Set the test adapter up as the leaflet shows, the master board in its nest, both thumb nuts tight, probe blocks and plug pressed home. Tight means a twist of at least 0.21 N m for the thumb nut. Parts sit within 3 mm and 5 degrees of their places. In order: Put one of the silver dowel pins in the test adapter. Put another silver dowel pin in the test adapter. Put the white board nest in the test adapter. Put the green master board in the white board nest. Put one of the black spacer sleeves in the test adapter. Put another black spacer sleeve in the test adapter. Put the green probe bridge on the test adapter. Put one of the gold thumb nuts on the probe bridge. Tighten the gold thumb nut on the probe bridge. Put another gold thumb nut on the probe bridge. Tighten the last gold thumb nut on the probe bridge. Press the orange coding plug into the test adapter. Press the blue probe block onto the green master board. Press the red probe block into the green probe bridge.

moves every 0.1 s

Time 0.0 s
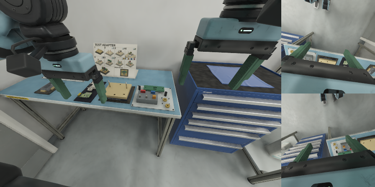C540 R541535300500600500401500516110e604516272 L458550304500600500401500515110e387522291 E509540

hold
B501501500
B503504500
B507509500
B511513500
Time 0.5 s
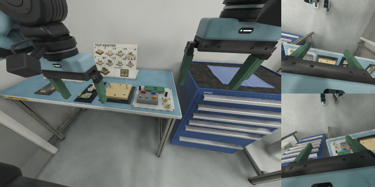C540 R541535300500600500401500516110e603516273 L458550304500600500401500515110e386522292 E509540

B514518500
B516521500
B519524500
B522528500
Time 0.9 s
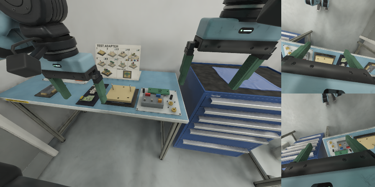C540 R541535300500600500401500516110e603516273 L458550304500600500401500515110e387522291 E509540

B524531500
B526533500
B527535500
B528536500
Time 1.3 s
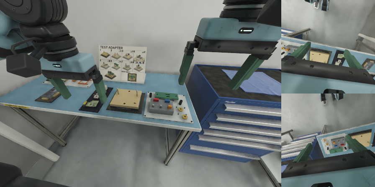C540 R541535300500600500401500516110e604516272 L458550304500600500401500515110e387522291 E509540

B529536500
B529537500
B528537501
B528536501
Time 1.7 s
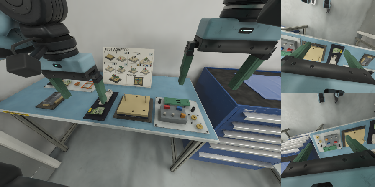C540 R541535300500600500401500516110e603516272 L458551304500600500401500515110e387522291 E509540

B528535500
B526533500
B525532500
B523529500
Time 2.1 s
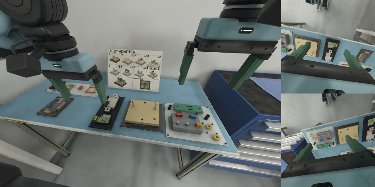C540 R541535300500600500401500516110e603516272 L458550304500600500401500515110e387522291 E509540

B520526500
B517522500
B514518500
B511514500
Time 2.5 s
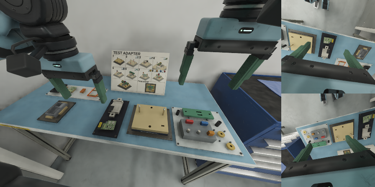C540 R541535300500600500401500516110e604515272 L458551304500600500401500515110e387522291 E509540

B508510500
B505506500
hold
hold
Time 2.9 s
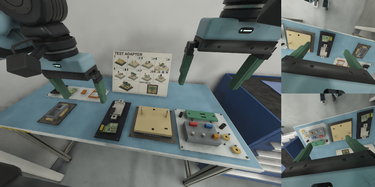C540 R541535300500600500401500516110e604515272 L458551304500600500401500515110e387522291 E509540

R504511500500501500460e507501496 L502507506500500500465e500499499
R507523501500503500460e514501491 L503516515e500499500
R511536503500505500460e520501485 L503526524e502507504
R515546503500506500460e523502482 L504533531e504514508
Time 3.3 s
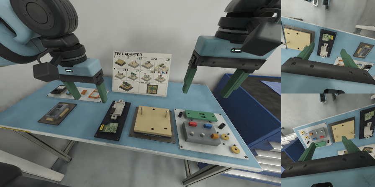C540 R544544301500600500402500520081e609516269 L459557310500600500401500515079e387523292 E509540

R517550503500507500460e522512487 L505536533
R516548504500507500460e519519492 L506534533
R516551504500506500471e518525494 L506536533
R516550504500506500500e516525494 L505536533
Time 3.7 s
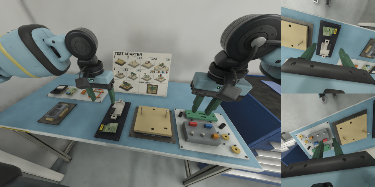C540 R551567302500600500405500530023e617523265 L461573324500600499401500515075e391531296 E509540

R517549503500507500500 L506536533501500500500
R517549502501507500500 L505537533
R513544502501505501500 L505535533
R509539501500503500500 L504534531
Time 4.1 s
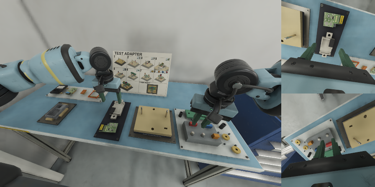C540 R558587303500600500408500539023e623534262 L464589339500600499401500515075e396538301 E509540

R505531501500502500500 L503533526
R501524501 L503531518
R500513500 L502526510
R500504500 L502520504
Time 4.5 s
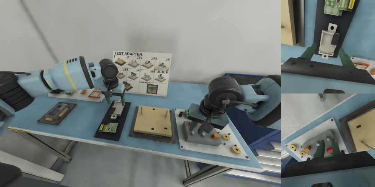C540 R559598303500600500409500540023e624540261 L465602347500600499401500515075e401545304 E509540

L500511501
hold
hold
hold
E494507
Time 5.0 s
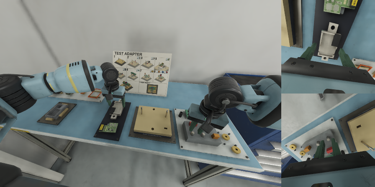C540 R559598304500600500409500540023e624540261 L465605347500600500401500515075e401546304 E509540

E478524
E464539
E463540
hold
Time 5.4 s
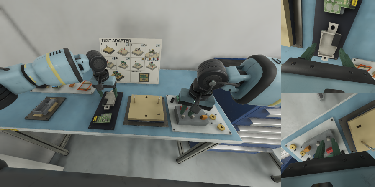C547 R550596311500600500404500530023e619537277 L452602344500600500400500504075e393544293 E502547

hold
hold
hold
hold
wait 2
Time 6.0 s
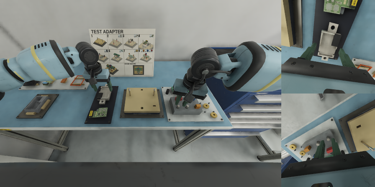C550 R547595314500600500403500526023e618536282 L447602342500600500400500500075e391543289 E500550

R500507500
R500515500
R500518500
R500516500
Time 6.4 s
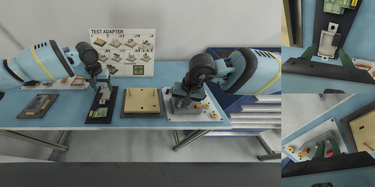C550 R547600314500600500403500526023e617539282 L447602342500600500400500500075e391543289 E500550

R500509500
R500503500
hold
R500500500500500500478
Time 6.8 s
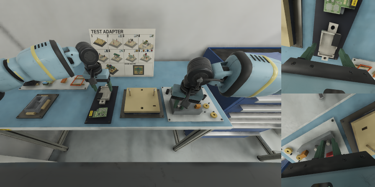C550 R547602314500600500403500526023e617540283 L447602342500600500400500500075e391543289 E500550

hold
hold
hold
R500499500
R500494500
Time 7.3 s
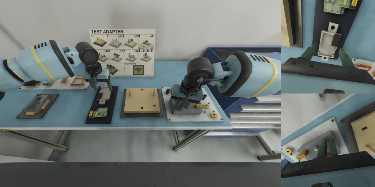C550 R547602314500600500403500526011e617540283 L447602342500600500400500500075e391543289 E500550

R500489501
R500491501
hold
hold
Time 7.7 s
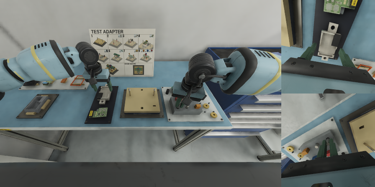C550 R547599314500600500403500526011e617539282 L447602342500600500400500500075e391543289 E500550

hold
R500487500
R497475502
R484469511
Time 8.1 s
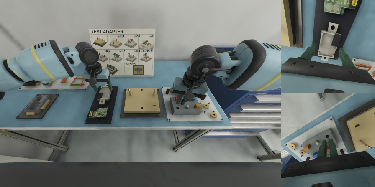C550 R546592315500600500403500526011e617537283 L447602342500600500400500500075e391543290 E500550

R469470521
R457478530
R451486536e448489528
R449490538
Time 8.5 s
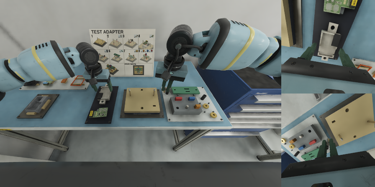C550 R527584329500600499403500526011e599532294 L447602343500600500400500500075e391544290 E500550

R449490538 L501500500
R449494537500500500500
R452497535
R464509525
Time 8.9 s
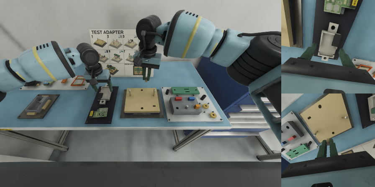C550 R505582344500600498403501526011e572531302 L447603342500600500400500500075e391544290 E500550

R480521514
R492530507
R499533503
R501530501
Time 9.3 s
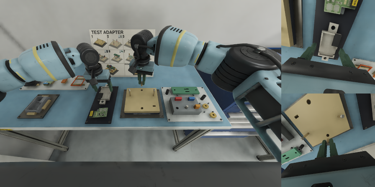C550 R502595347500600499403500526011e565537303 L447603342500600500400500500075e391544290 E500550

R500523500
R500513500
hold
hold
hold
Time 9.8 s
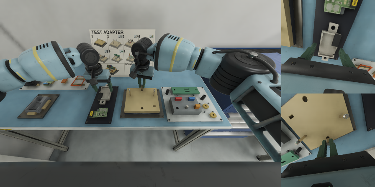C550 R502599347500600500403500526011e565541303 L447603343500600500400500500075e391544290 E500550

R500501498
R500503497
R500507497
R500510498
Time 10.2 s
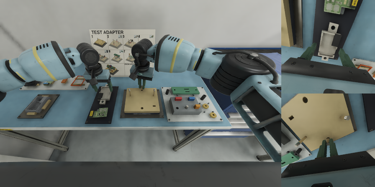C550 R502601346500600500403500526011e566542303 L447603343500600500400500500075e391544290 E500550

R500510499
R500509499
hold
R500502498
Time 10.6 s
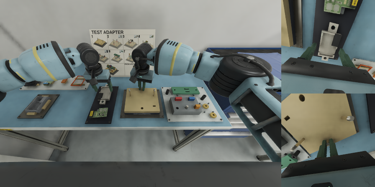C550 R502604346500600500403500526011e566543303 L447603342500600500400500500075e391544290 E500550

R500501498500500500500
hold
R501500498499500500514
R501500498499500500511
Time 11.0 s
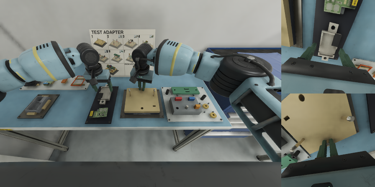C550 R502604346500600500403500526015e566543303 L447603342500600500400500500075e391544290 E500550

R500500499
hold
R500498500
R500489500
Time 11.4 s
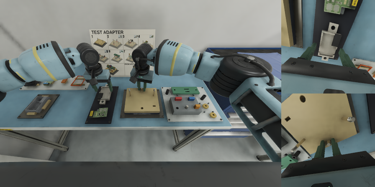C550 R502604346500600500403500526022e566543303 L447603343500600500400500500075e391544290 E500550

R500478499
R501465498
R506458496
R522468488500497500500e527479496
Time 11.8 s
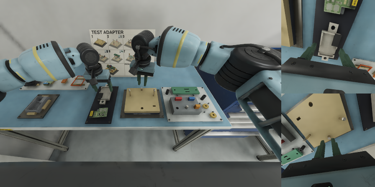C550 R503590345500600500403500526022e568536303 L447603343500600500400500500075e391544290 E500550

R540485480500494500500
R551498474500493500500
R554505471499493500500
R555509470499493499500
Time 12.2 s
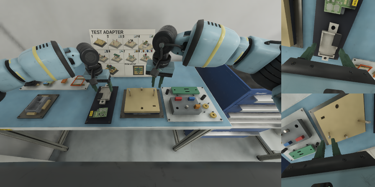C550 R523587334499600500401499516022e591533297 L447602342500600500400500500075e391544290 E500550

R554509471499493499500
R553508472499493500500
R552508472499493500500e548503468
R548508473500493499500
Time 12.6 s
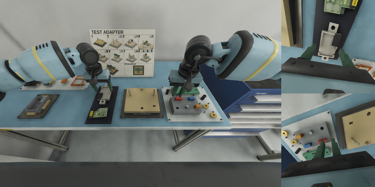C550 R546590321500600500400500506022e614535285 L447602342500600500400500500075e391543290 E500550

R541509476500494499500
R527513484
R513517492499499500500
R504512498
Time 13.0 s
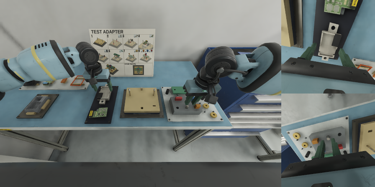C550 R559595314500600500400500500022e625538275 L447602342500600500400500500075e391543290 E500550

hold
hold
hold
R499507500
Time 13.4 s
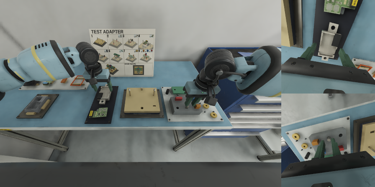C550 R559596314500600500400500500022e625539275 L447602342500600500400500500075e391543290 E500550

R498513500
R498515500
R498514500
R499509500
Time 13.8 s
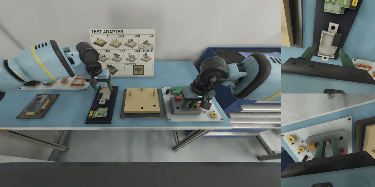C550 R558603314500600500400500500022e625541275 L447602342500600500400500500075e391543289 E500550

hold
hold
R500500500500500500478
hold
hold
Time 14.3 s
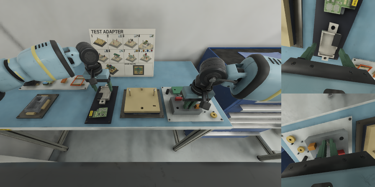C550 R558603314500600500400500500011e625542276 L447602342500600500400500500075e391543290 E500550

hold
R500499500
R500493500
R500488500
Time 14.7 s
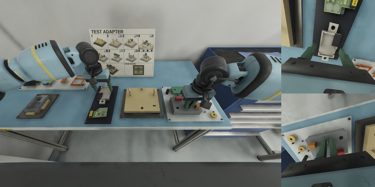C550 R558601314500600500400500500011e625541275 L447602342500600500400500500075e391543289 E500550

R500491500
hold
hold
hold
hold
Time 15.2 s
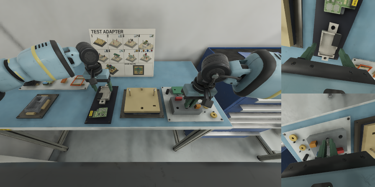C550 R558599314500600500400500500011e625540275 L447602342500600500400500500075e391543289 E500550

R493494499 L499508501
R484489499e490491510 L498515501
R468492500e479492520 L498517501
R454498500e467496529 L499515501500500500460
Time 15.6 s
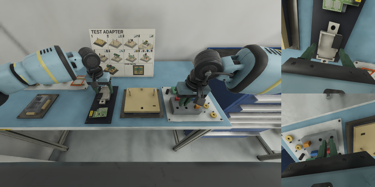C550 R548597314500600500400500500011e620538280 L447608343500600500400500500075e391546290 E500550

R446501501e458498533 L500510500500500500460
R442500501e453499532 L500504500500500500460
R440500501e450499529 L500501500500500500490
R441501500 L500501500500500500490
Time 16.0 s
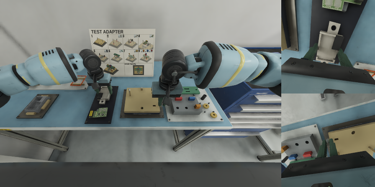C550 R522597314501600500400501500011e600537294 L447609343500600500400500500065e391546290 E500550

R444502500 L500501500500500500490
R449501501
R464505501
R480508500
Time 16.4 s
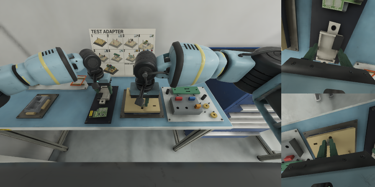C550 R503598314500600500400500500011e580538301 L447609343500600500400500500065e392546290 E500550

R493506500 L500496500
L500491500
R500500500 L500492500
hold
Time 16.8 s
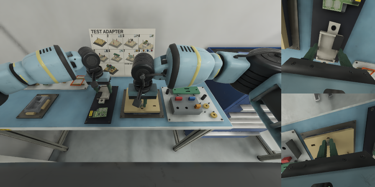C550 R502599314500600500400500500011e578539301 L447606343500600500400500500065e391546290 E500550

L500499500
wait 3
R500501500
R500502500
R500506500
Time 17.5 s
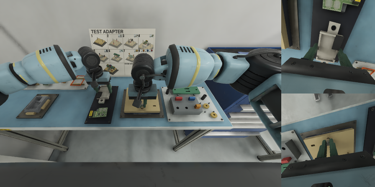C550 R502600314500600500400500500011e578539301 L447606343500600500400500500065e391546289 E500550

R500509500
R500510500
R500509500
R500505500
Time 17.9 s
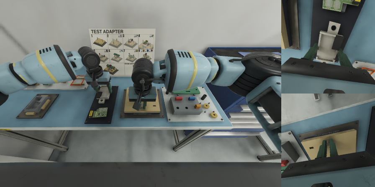C550 R502604314500600500400500500011e578542301 L447606343500600500400500500065e391546289 E500550

hold
hold
R500501500500500500514
R500501500500500500511
hold
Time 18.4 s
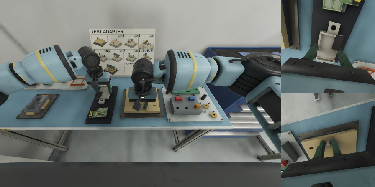C550 R502604314500600500400500500022e578542301 L447606343500600500400500500065e391546289 E500550

hold
R500494500 L500493500
R500484499 L501480500
R507481501500504500507 L503466499
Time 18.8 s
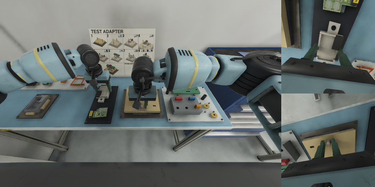C550 R502601314500600500400500500022e578540301 L447602343500600500400500500065e391544289 E500550

R518485503500512500500e517489496 L506454498e504477501
R533491507500522500500e530491492 L511458498500509501500e507478503
R548495512500531500500e542495487 L515475497500524501500e509487505
R556499514499536500500e547499483 L519492495499536500500e510497506
